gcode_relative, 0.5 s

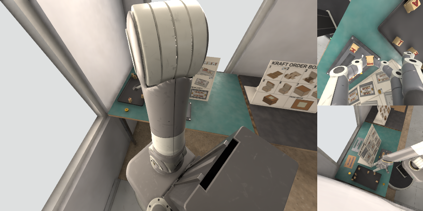R 388 -207 91, -5 -13 -99, 96 -26 -2, 15, tips 0 -21 175, 30 100 175, 0 18 178, -30 99 175. Base. Head -42 54. Camera -6 108 679, 43 -40 -81, -68 -74 0

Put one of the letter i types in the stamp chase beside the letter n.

G91 G1 X-117.4 Y-39.3 Z-2.6 A0.9 B3.3 C-34.0 S0.2
